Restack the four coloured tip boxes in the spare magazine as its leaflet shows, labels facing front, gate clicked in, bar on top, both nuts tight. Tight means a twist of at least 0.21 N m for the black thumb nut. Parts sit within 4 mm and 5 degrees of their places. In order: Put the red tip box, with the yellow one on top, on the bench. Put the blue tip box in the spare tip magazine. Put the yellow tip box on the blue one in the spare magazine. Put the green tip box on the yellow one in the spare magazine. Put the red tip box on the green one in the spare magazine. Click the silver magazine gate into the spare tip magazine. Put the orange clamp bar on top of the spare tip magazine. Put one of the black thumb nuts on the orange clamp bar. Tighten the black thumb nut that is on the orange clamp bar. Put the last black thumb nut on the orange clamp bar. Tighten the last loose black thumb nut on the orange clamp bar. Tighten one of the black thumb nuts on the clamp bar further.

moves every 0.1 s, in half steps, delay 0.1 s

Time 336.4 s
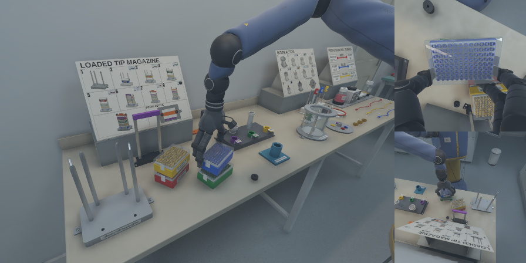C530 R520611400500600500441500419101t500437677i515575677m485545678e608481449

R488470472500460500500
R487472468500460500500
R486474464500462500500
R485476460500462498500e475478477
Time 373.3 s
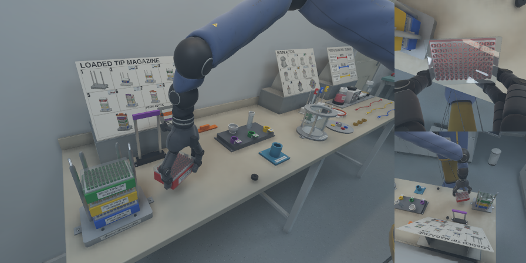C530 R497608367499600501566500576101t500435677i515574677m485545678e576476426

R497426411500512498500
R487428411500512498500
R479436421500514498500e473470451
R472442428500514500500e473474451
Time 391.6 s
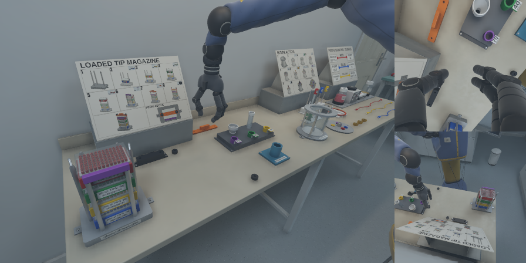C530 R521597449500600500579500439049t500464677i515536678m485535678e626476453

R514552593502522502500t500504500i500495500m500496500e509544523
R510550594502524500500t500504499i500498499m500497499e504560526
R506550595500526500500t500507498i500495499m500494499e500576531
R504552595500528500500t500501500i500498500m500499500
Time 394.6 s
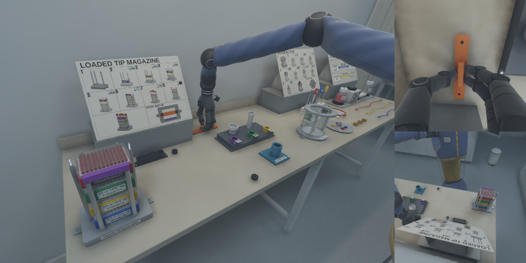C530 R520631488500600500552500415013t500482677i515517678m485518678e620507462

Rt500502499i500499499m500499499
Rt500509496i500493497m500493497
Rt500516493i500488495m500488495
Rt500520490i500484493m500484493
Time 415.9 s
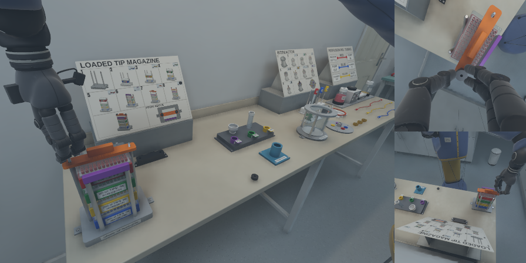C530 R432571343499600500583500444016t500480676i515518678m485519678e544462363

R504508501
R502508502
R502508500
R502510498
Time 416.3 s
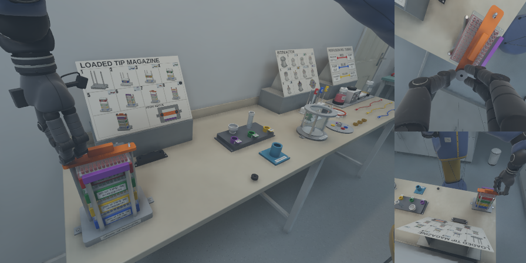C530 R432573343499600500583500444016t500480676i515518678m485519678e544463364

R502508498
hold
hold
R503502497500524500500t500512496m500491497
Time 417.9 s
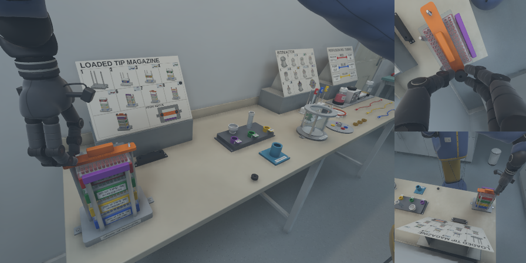C530 R433574343499600500501500400020t500477677i515518677m485521678e541470371

R503474495t500498500i500504500m500504500
R505470493502500500500t500487499i500514500m500513500
R507472486504496499500t500494499i500505500m500505500
R511484475506490501500t500491499i500510500m500510500
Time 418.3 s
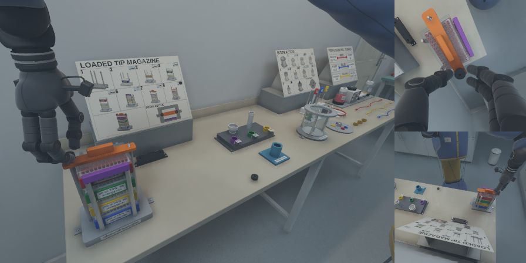C530 R434570342500600501501501400035t500470677i515526677m485528678e542468370

R515494464509484502500t500497500i500506501m500505500
R519502457513480501500t500489500i500514500m500513500
R520502453513478501500t500496500i500506500m500505500
R520502453513478501500t500490500i500511500m500511500
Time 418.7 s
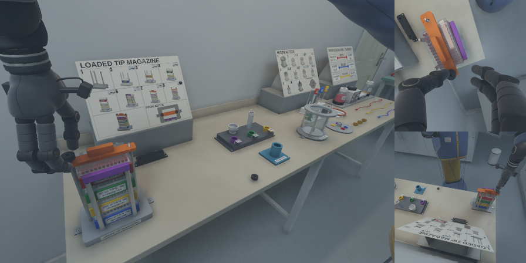C530 R437569334498600508515509401055t500460676i515538678m485539678e543463364

R521504455513480501500t500496500i500505500m500505500
R521504457513480501500t500489500i500512500m500512500e500484463
R519504457511480502500t500496500i500504500m500504500e503482465
R516506462509482502500t500489500i500510500m500510500
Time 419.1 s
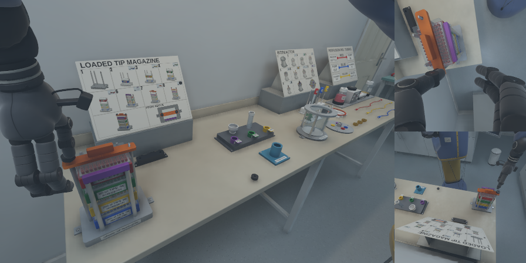C530 R441570326495599516527516405071t500453676i515546678m485547678e544460358

R514512470506486501500t500484500i500516500m500516500
R509516484504492501500t500480500i500523500m500523500
R505518493t500477500i500521500m500521500
R502518498t500473500i500524500m500524500
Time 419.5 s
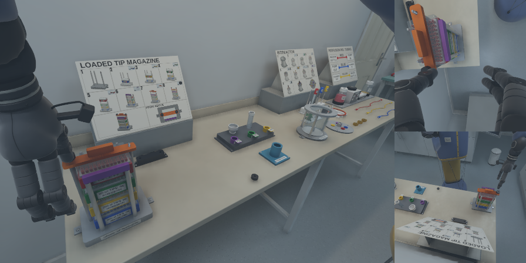C530 R443574321493598519535521409116t500431677i515569678m485570678e544458354

R502514500t500479501i500518501m500521500
R502508500t500488500
Rt500490498i500507499
Rt500493497i500504499
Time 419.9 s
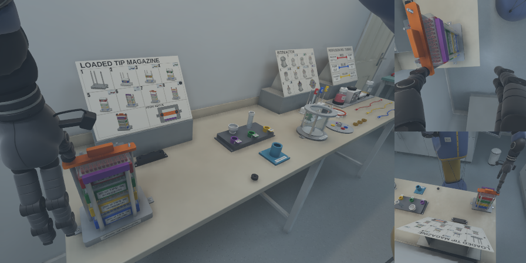C530 R443575321492598521535522409152t500411677i515588679m485591678e543459354

Rt500493497
Rt500496498
R504504499
R507508494t500501500
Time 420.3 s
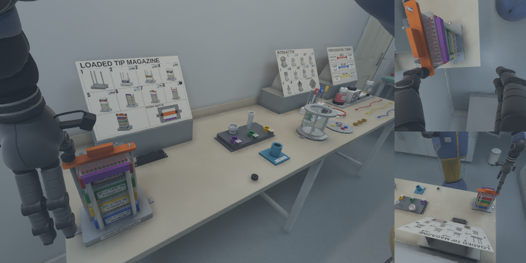C530 R443576321492598520535522409152t500405675i515590678m485591678e543459354

R511508485t500502501
R511508477t500504502
R496504474t500507504
R478502476t500510505
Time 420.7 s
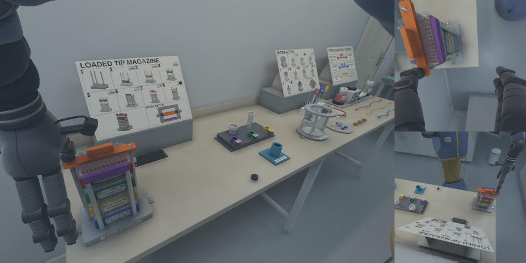C530 R443577318492598520535522409152t500400673i515590678m485591678e543460353

R467504489t500511506
R465506508t500511505
R477506525t500512505
R493506534t500512505
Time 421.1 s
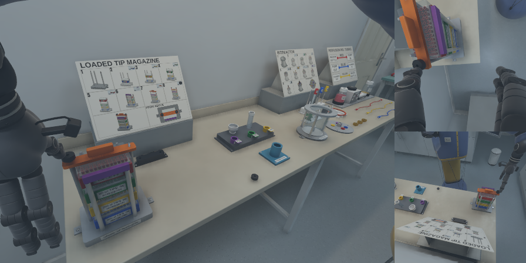C530 R438577318492597521534523409152t500404675i515590678m485591678e540462349

R513508534t500511505
R530508526
R539508508t500509504e513494542
R539508490t500510504
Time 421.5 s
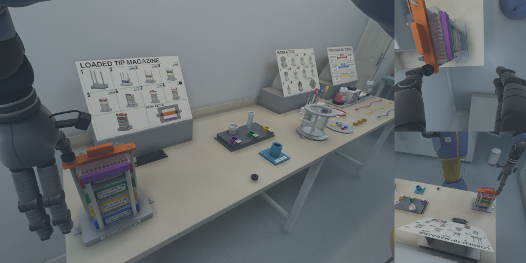C530 R441577324491597522535524410152t500406676i515590678m485591678e543460354

R529508471t500511504
R512508461
R492508461
R475506471t500513505
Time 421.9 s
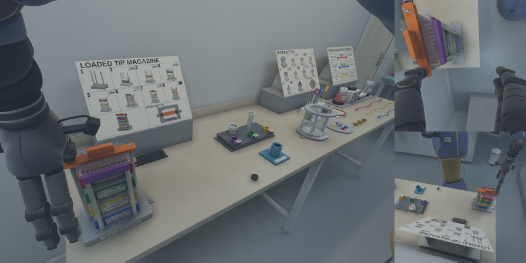C530 R444577319491597522535524409152t500405675i515590678m485591678e544459354

R465506489
R465508508t500513505
R477510525
R495510536
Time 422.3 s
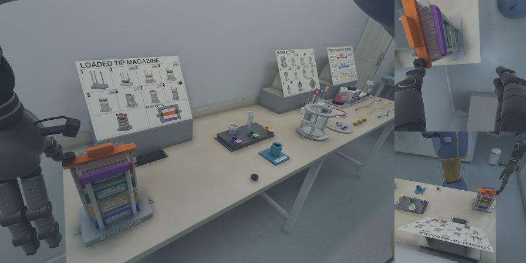C530 R437576318492597522534524409152t500411678i515590678m485591678e540462348

R516510537t500507502
R535510529t500506502e511498553
R545510511e512496547
R543508489
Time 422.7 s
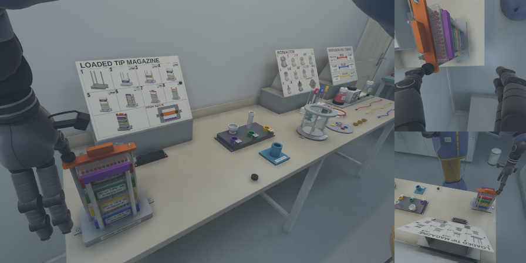C530 R441577324491597522536524410152t500407676i515590678m485591678e543459354

R528508469t500510504
R510508461
R490508461
R475508471
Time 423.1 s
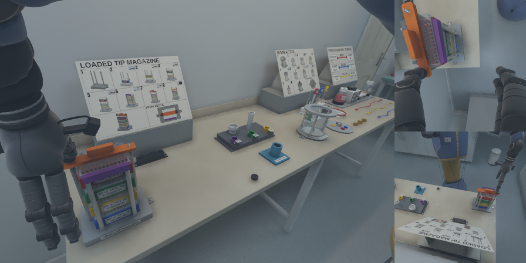C530 R443577318491597522535524409152t500406676i515590678m485591678e543459352

R467508489t500512505
R467508507t500513505
R477508525
R493510536
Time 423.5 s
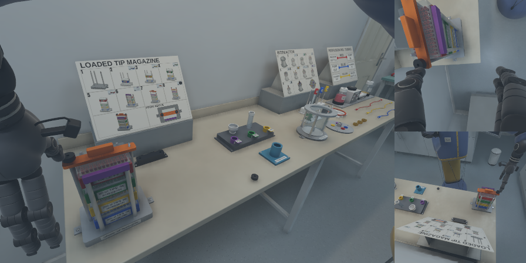C530 R437577319492597522535524409152t500411678i515590678m485591678e540462348

R516510537
R535510529t500505502
R545510511e510496547
R543508491t500508503
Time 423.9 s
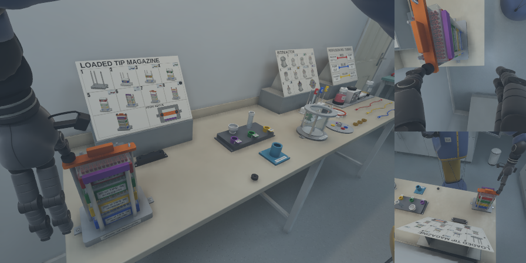C530 R440577324491597523536524410152t500409677i515590678m485591678e542461352

R528508469
R510508461
R490508461
R475508471
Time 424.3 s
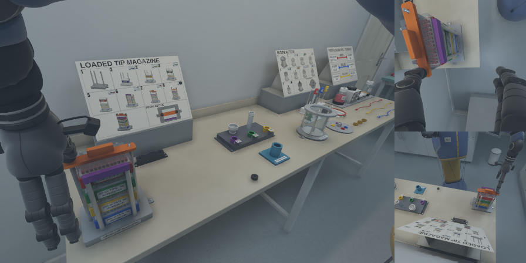C530 R444577319491597522535524409152t500406676i515590678m485591678e543459354

R467508489
R467508507t500511505
R477508527t500511504
R493510536t500508503
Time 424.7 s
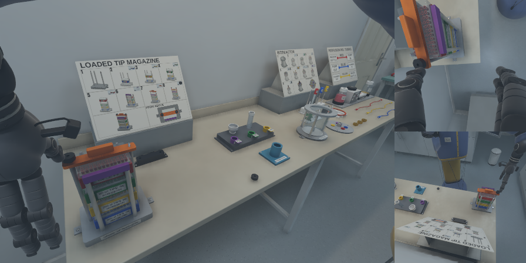C530 R437577318492597522535523409152t500411678i515590678m485591678e540462348

R517508539
R535510531t500504501e511496553
R546510513t500505502
R543508489
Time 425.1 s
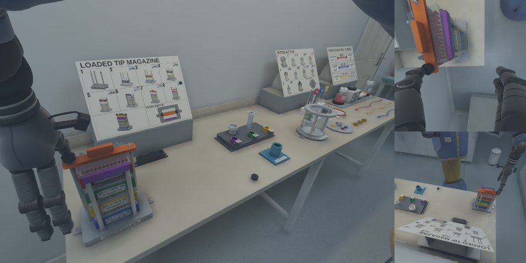C530 R441577324491597522536524410152t500407676i515590678m485591678e543459354

R527508472
R510506461
R492506461t500510504
R475506469t500512505
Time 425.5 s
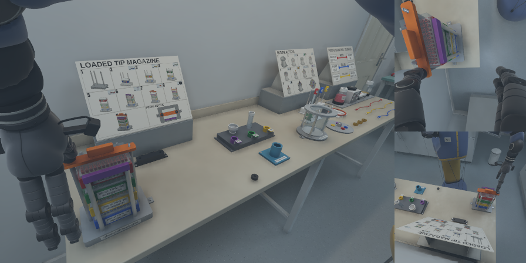C530 R444577319491597522535523409152t500405675i515590678m485591678e543459354

R465506489
R467508507t500512505
R477508527t500511504
R493510536
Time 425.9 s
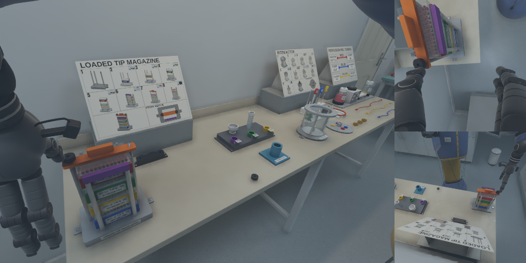C530 R437577318492597522534523409152t500410678i515590678m485591678e540462348

R516510537
R535510529t500505502e513496550
R545508511t500506503
R543508489
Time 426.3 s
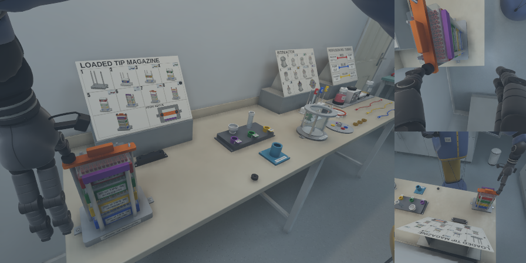C530 R441577324491597522536524410152t500407676i515590678m485591678e543460354

R529508471
R510506461t500510504
R490506461t500511504
R475506471t500512505
